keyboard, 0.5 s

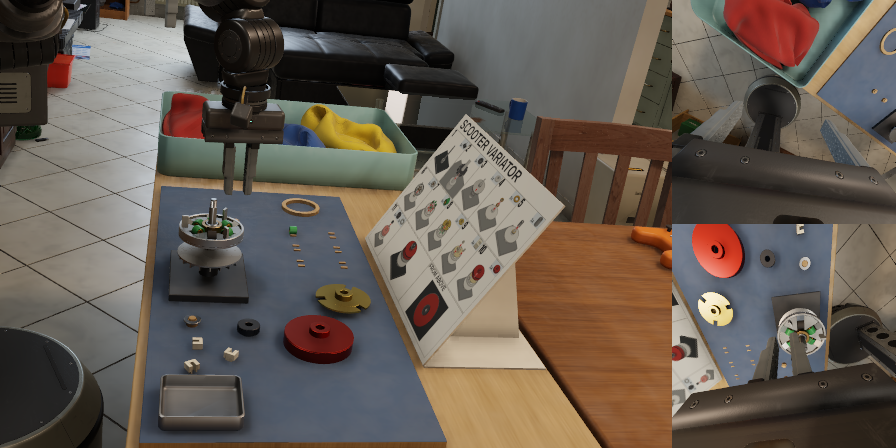R -88 431 1085, 1 100 1, -96 1 -28, 17. L -319 299 1624, 0 100 0, 52 0 -85, 110. Base. Camera 623, 5 40 92, 99 -13 0

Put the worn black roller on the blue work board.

R> a30 f31 w1 e6
